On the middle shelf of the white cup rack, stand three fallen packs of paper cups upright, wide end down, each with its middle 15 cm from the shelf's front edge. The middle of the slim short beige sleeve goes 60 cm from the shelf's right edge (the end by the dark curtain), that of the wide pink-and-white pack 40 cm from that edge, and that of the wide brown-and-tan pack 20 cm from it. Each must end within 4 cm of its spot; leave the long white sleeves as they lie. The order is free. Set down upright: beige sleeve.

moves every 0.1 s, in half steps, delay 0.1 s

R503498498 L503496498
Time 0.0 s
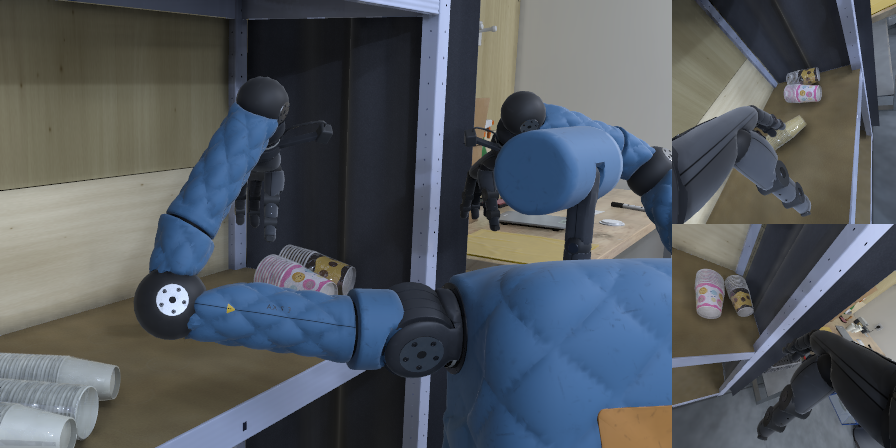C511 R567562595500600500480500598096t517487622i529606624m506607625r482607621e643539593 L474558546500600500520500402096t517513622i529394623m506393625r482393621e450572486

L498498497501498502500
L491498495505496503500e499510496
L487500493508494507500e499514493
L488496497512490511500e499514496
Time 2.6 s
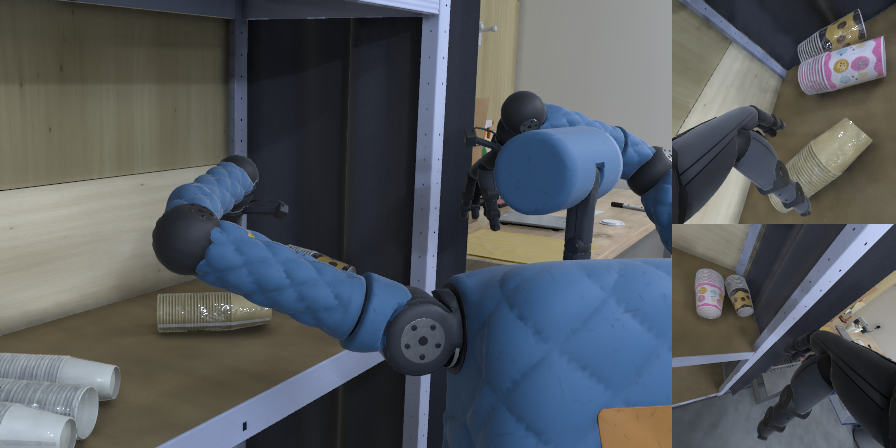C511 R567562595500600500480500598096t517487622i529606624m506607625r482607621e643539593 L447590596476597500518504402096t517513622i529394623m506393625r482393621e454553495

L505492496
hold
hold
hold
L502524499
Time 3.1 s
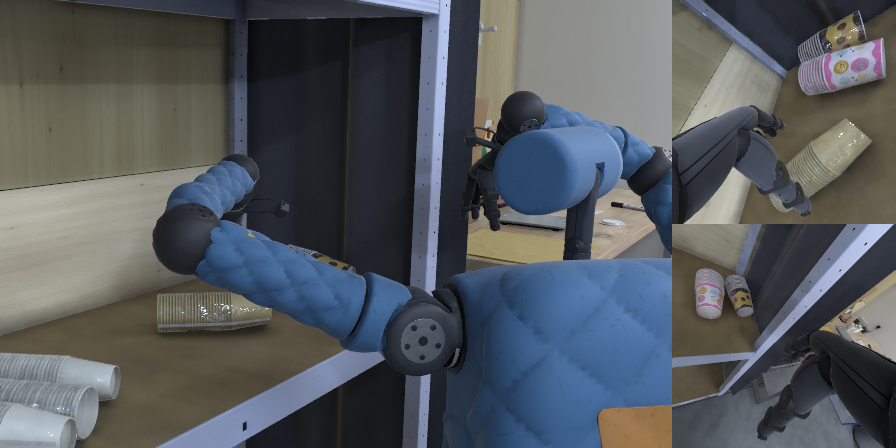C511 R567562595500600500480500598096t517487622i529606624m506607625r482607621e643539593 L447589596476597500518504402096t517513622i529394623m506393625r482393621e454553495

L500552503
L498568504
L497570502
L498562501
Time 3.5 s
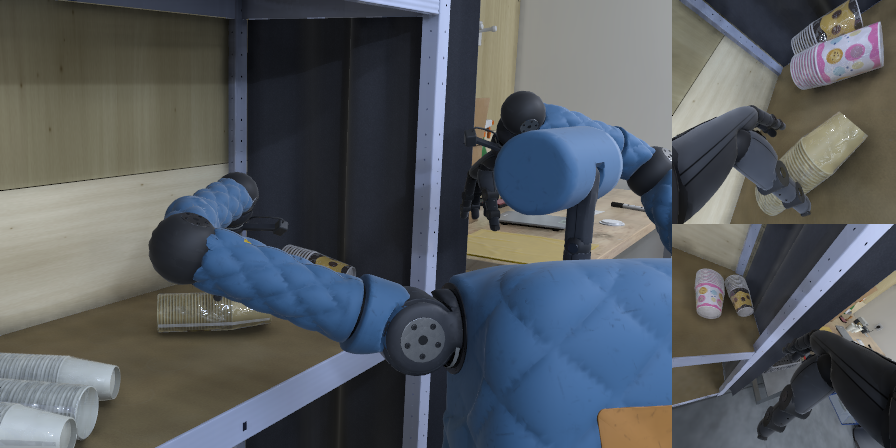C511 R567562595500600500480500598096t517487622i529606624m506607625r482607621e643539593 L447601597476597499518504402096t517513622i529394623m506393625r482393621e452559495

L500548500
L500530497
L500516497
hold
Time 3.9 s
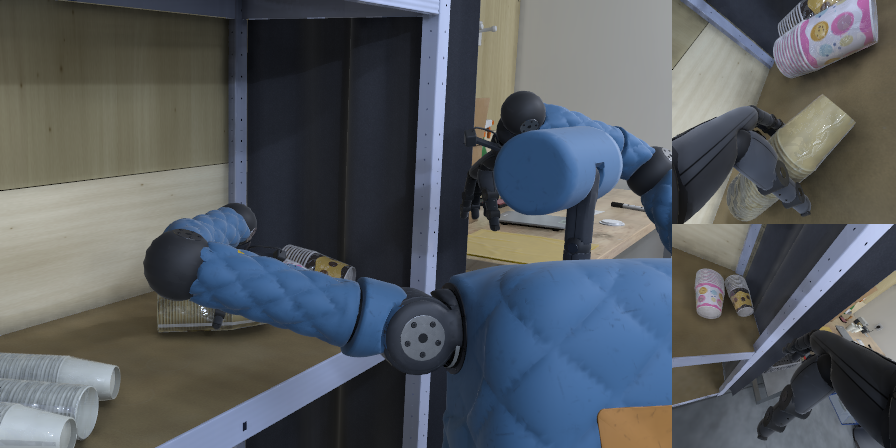C511 R567562595500600500480500598096t517487622i529606624m506607625r482607621e643539593 L446611597476597500518504402096t517513622i529394623m506393625r482393621e451563496

L503498498
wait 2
Lt500498501i500502501m500503500r500503500
Lt500496501i500504501m500505500r500505500
Lm500505500r500505500
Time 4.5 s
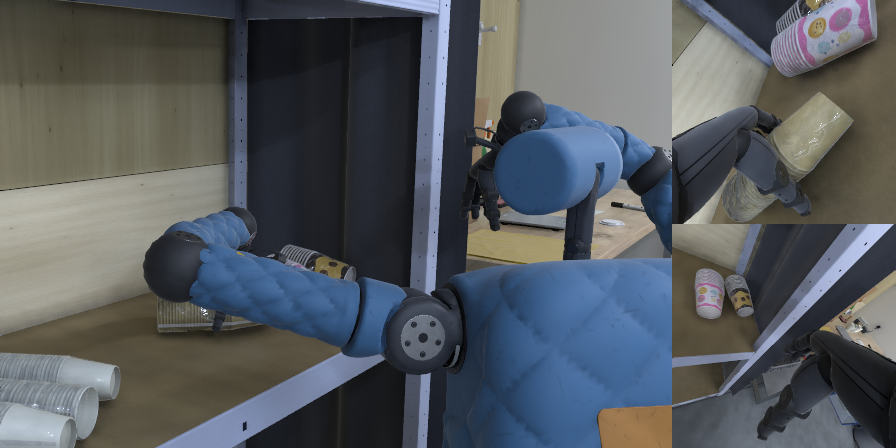C511 R567562595500600500480500598096t517487622i529606624m506607625r482607621e643539593 L446612597476597500518504402096t517512622i529395624m506395625r482395621e451563496

Lt500496501i499506500m500505500r500505500
Lt500492501i499506500m500505500r500505500
Li499505500m500505500r500505500
Li499506500m500505500r500505500
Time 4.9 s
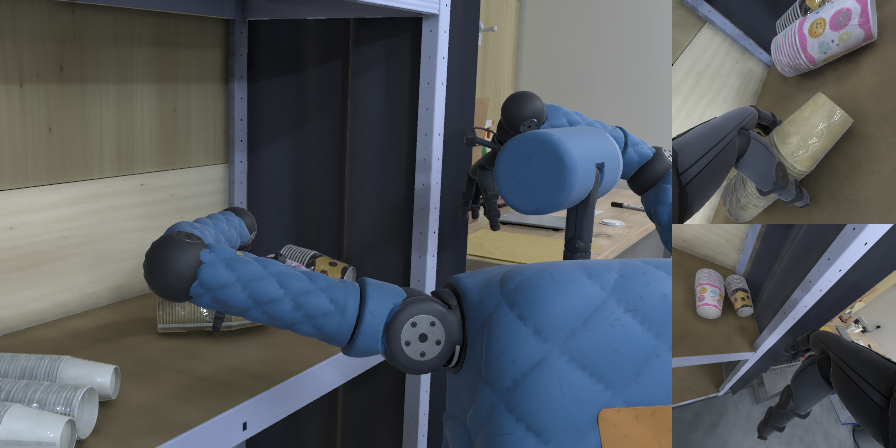C511 R567562595500600500480500598096t517487622i529606624m506607625r482607621e643539593 L446612597476597500518504402083t517503624i528404625m506402625r483402621e451563496

Lt500497500i499506500m500505500r500505500
Lt500497500i499505500m500505500r500505500
Lt500496500i499506500m500505500r500505500
Li499506500m500505500r500505500
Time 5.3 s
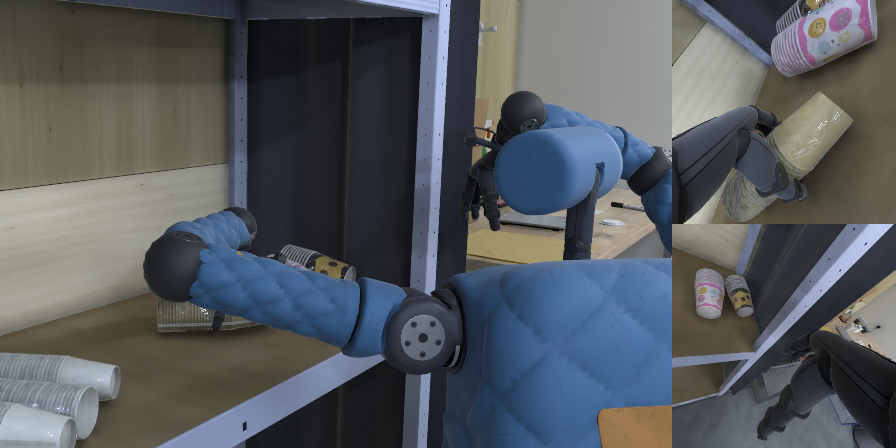C511 R567562595500600500480500598096t517487622i529606624m506607625r482607621e643539593 L446612597476597500518504402073t517499624i527411625m506408624r483409621e451563496

Lt500497500i499505500m500505500r500505500
Lt500497500i499505500m500505500r500505500
Lt500497500i499505500m500505500r500505500
Lt499502500i500501500m500505500r500505500
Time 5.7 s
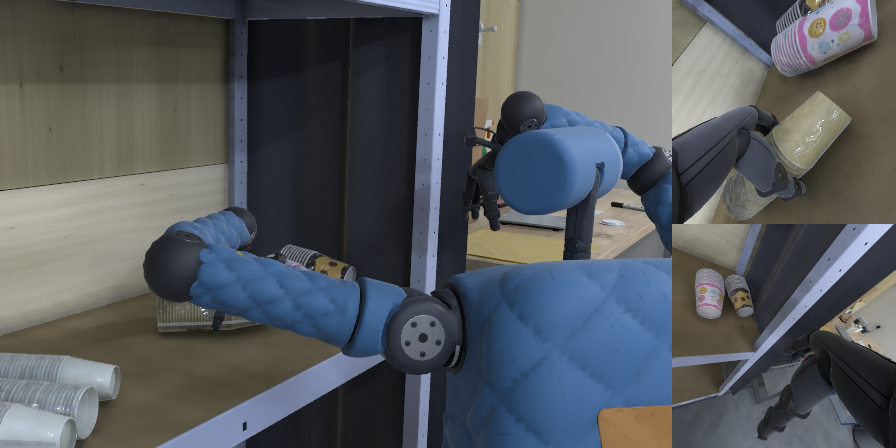C511 R567562595500600500480500598096t517487622i529606624m506607625r482607621e643539593 L446612597476597500518504402065t517497624i527417625m506415625r484415621e451563496

Lm500505500r500499500
Lt500493500i500503500m500501500r500501500
Lt501480499i499510499m500502499r500502500
Lt502469498i499515499m500505499r500504500
Lt501471497i499516498m500508499r500505500
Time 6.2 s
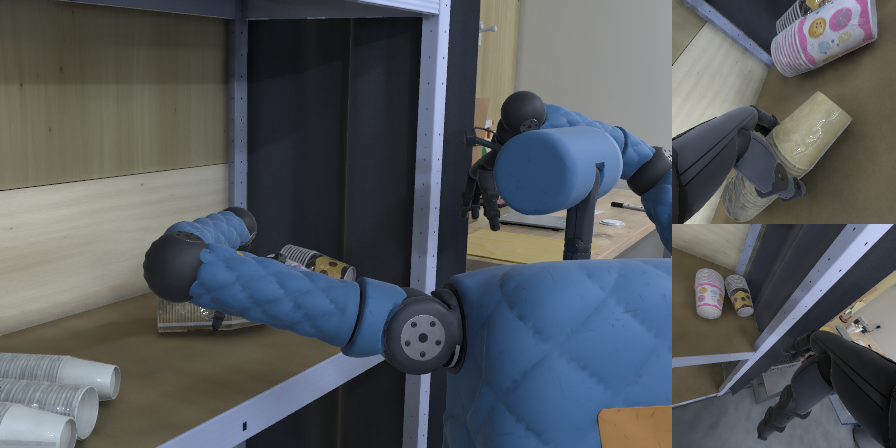C511 R567562595500600500480500598096t517487622i529606624m506607625r482607621e643539593 L446612597476597499518504402061t517494624i527418625m506415624r484415621e451563496

R503490498e502496499 L502486496t501470496i499519497m500511498e502484503
R503476495e502482493 L503474495t501471496e504468502
R504462492501500502500e503470488 L503460495r500505500e508448501
R505454493e503464485 L503450495503500500500e510438503
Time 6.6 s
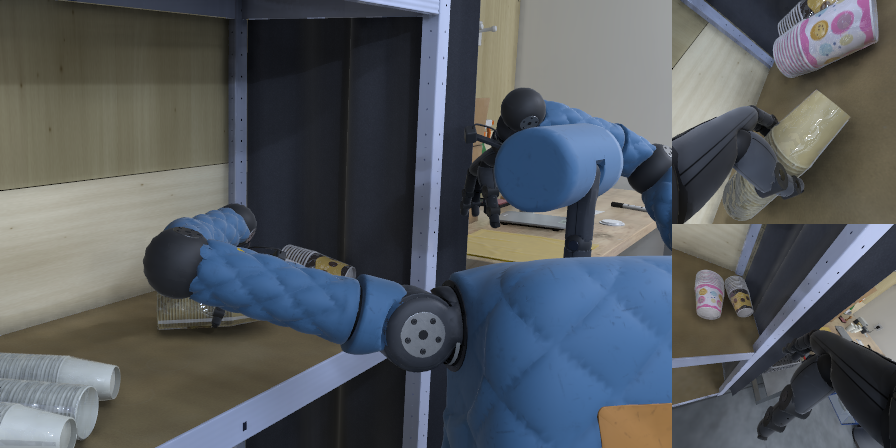C511 R567558594500600500480500598096t517487622i529606624m506607625r482607621e643534591 L446608597476597500518504402059t517493624i527419624m506416624r484415621e451557495

R503448498e503458482 L503442498e511432501
R502448499e502458483 L503444498e511432504
R503456498e502462486 L502454496e511436507
R503460498e503462488 L500458497e511440507
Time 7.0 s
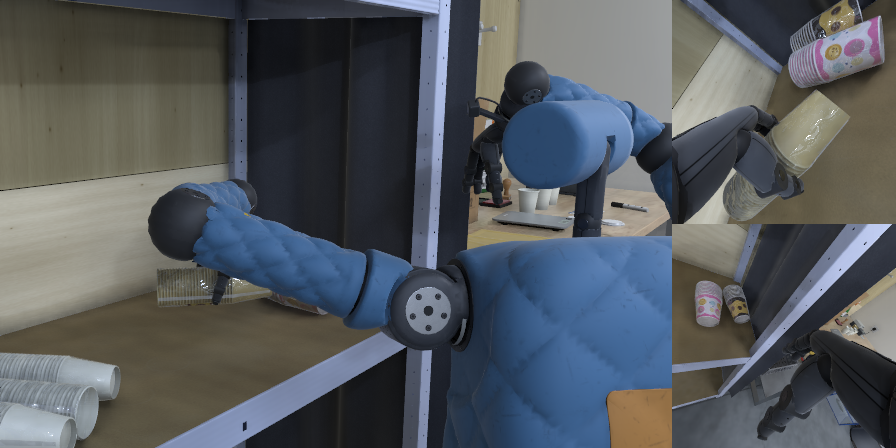C511 R567547593500600500480500598096t517487622i529606624m506607625r482607621e644525587 L446597597476597500518505402059t517493624i527419624m506417624r484415621e454543495

R503454498e503460485 L502452499e511440507
R502456499e502462486 L503454498e511444507
R502464499e501466489 L503460498e508450507
R503460500e501464489 L503458498e508450507
